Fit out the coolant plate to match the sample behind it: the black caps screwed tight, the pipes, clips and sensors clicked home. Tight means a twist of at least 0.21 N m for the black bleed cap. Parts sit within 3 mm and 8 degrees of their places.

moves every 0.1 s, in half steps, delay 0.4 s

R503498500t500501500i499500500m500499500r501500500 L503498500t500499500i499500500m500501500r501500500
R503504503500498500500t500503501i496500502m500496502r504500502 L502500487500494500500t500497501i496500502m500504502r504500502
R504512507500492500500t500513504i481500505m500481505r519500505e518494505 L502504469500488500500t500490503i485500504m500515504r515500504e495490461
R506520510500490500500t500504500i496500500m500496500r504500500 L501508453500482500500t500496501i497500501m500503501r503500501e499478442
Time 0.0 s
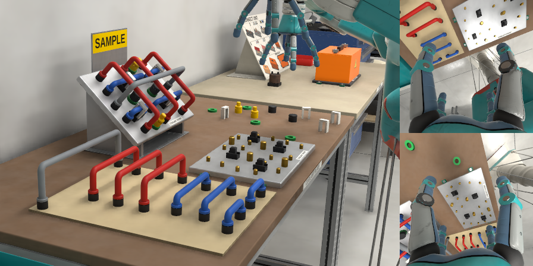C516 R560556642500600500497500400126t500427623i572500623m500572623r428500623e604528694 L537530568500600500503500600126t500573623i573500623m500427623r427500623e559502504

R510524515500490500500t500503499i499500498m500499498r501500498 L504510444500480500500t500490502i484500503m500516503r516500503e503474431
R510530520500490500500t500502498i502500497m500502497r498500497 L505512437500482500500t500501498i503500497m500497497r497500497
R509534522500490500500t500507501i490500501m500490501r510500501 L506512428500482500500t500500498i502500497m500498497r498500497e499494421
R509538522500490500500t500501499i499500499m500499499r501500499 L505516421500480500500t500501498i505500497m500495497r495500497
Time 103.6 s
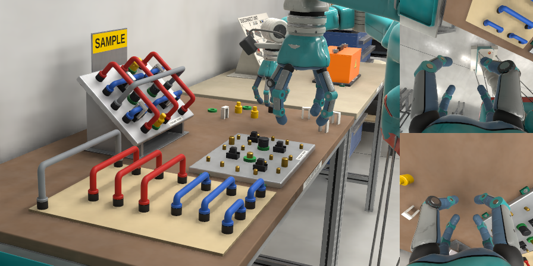C516 R556593689500600500465500406042t500472623i528500623m500528623r472500623e626527699 L538551480500600501432500573070t500542623i541500623m500459623r459500623e583508424

R517496586503464500500
R517498583503462500500
R515498580500462500500
R514498579500464500500
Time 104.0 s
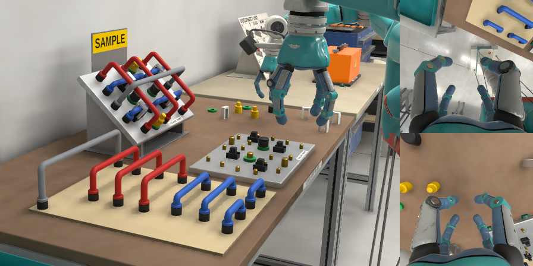C516 R560593711500600499494499400043t500472623i529500623m500528623r471500623e629522698 L538551480500600501432500573070t500542623i541500623m500459623r459500623e583508424

R509496577501464501500
R509498577501466501500
R510506571501476499500
R512514564501486499500
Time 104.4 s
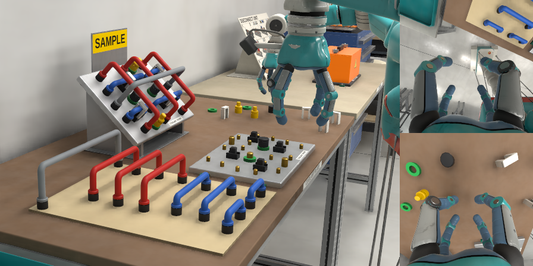C516 R563593729500600499521499402043t500472623i529500623m500528623r471500623e628526699 L538551480500600501432500573070t500542623i541500623m500459623r459500623e583508424

R508530546
R505542527
R502548511
R501546501
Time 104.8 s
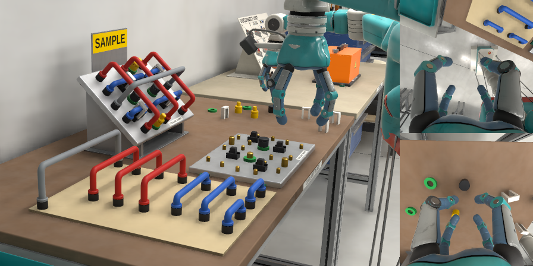C516 R565594742500600499538499407043t500472623i529500623m500528623r471500623e624533700 L538551480500600501432500573070t500542623i541500623m500459623r459500623e583508424

R501542499
R503534500
R501520501
hold
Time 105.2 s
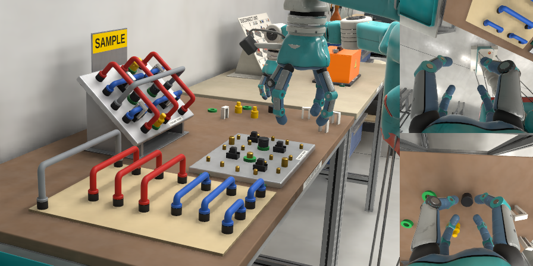C516 R566605747500600500539500408043t500472623i529500623m500528623r471500623e620542699 L538551480500600501432500573070t500542623i541500623m500459623r459500623e583508424

hold
R501496499
hold
hold
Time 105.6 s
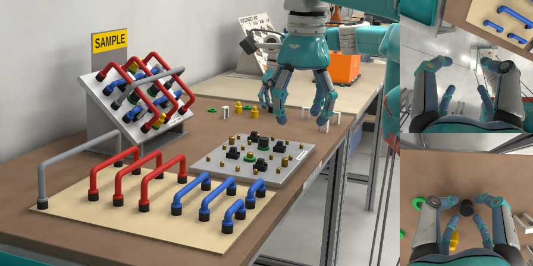C516 R566610747500600500539500408043t500472623i529500623m500528623r471500623e619545699 L538551480500600501432500573070t500542623i541500623m500459623r459500623e583508424

R501500499
R502502496t500504500i495500500m500497500r504500500
R502502496m500496500r505500500
Rt500504500i495500500r505500500
Rt500504500i494500500m500496500r505500500
Rt500504500i495500500m500496500r505500500
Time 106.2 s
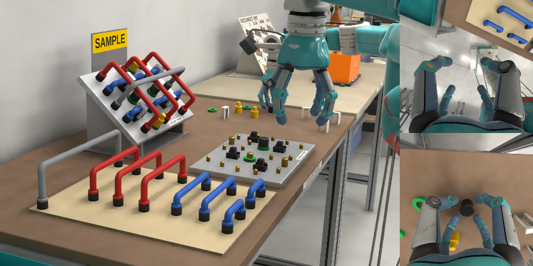C516 R566611747500600500539500408043t500472623i529500623m500528623r471500623e619545699 L538551480500600501432500573070t500542623i541500623m500459623r459500623e583508424

Rt500504500i494500500m500496500r505500500
Rt500504500i494500500m500496500r505500500
Rt500504501i494500500m500496501r505500500
Rt500502500i499500499m500496500r500500499
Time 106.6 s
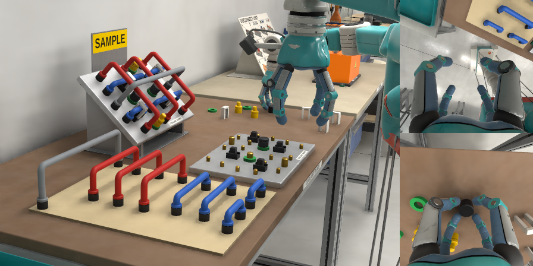C516 R566611747500600500539500408033t500477623i523500623m500524623r477500623e620545699 L538551480500600501432500573070t500542623i541500623m500459623r459500623e583508424

Rt500503498i492500497m500495498r507500497
Rt500512493i480500489m500483491r519500490
Rt500520488i470500481m500473483r529500482
Rt500521488i468500478m500471481r532500480
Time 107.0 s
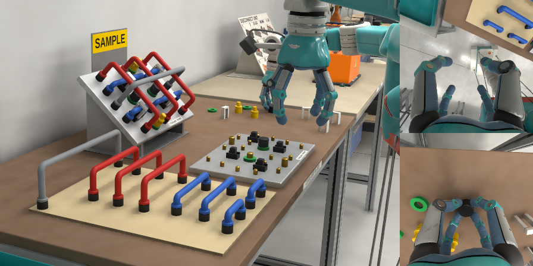C516 R566611747500600500539500408026t500481624i519500624m500520624r480500624e620545699 L538551480500600501432500573070t500542623i541500623m500459623r459500623e583508424

R501494501r531500480
R500480500i469500479
R499464499e501476501
R499452499
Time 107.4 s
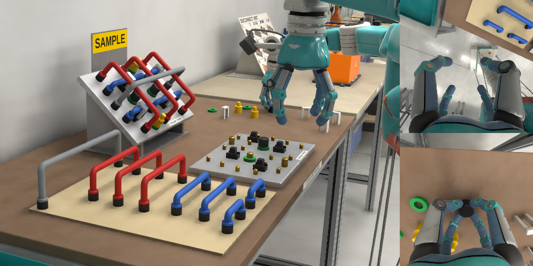C516 R566611747500600500539500408022t500483622i517500623m500518622r482500622e620545699 L538551480500600501432500573070t500542623i541500623m500459623r459500623e583508424

R500446500
R502444496
R501440489500498500500
R496450469500490500500
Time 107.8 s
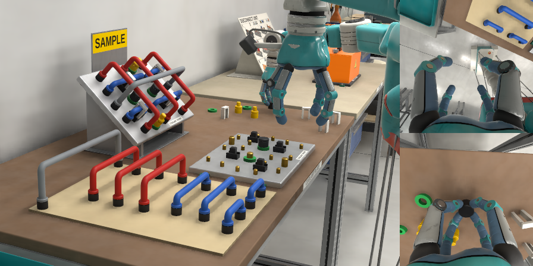C516 R566605747500600500539500408022t500483622i517500623m500518622r482500622e620541699 L538551480500600501432500573070t500542623i541500623m500459623r459500623e583508424

R490466450500482500500
R487482437499474501500
R485490428497466500500
R485496423499464499500
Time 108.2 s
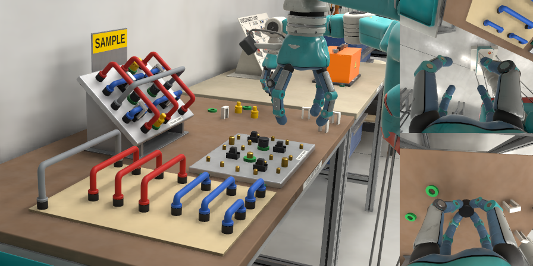C516 R565594744500600500542500409022t500483622i517500623m500518622r482500622e623534700 L538551480500600501432500573070t500542623i541500623m500459623r459500623e583508424

R482496420500464500500
R483496417499464501500
R481496415499464501500
R481496412500466500500
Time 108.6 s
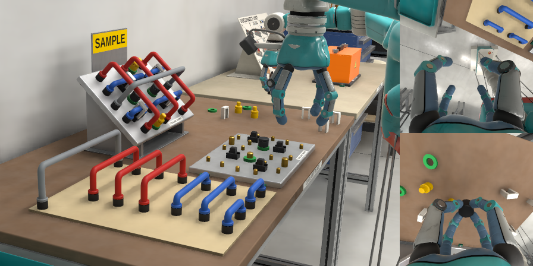C516 R562592729501600500561500421022t500483622i517500623m500518622r482500622e627528700 L538551480500600501432500573070t500542623i541500623m500459623r459500623e583508424

R483494411500466500500
R484494410499464501500e489504499
R483496408499464501500
R480494408500466500500
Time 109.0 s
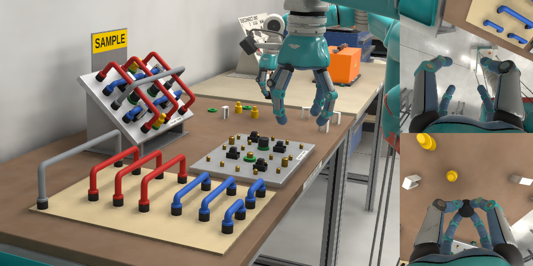C516 R557592710500600500580500440022t500483622i517500623m500518622r482500622e628526699 L538551480500600500432500573070t500542623i541500623m500459623r459500623e583508424

R479494407499466499500
R479498407497464500500
R482500410499464501500
R483498408500464500500
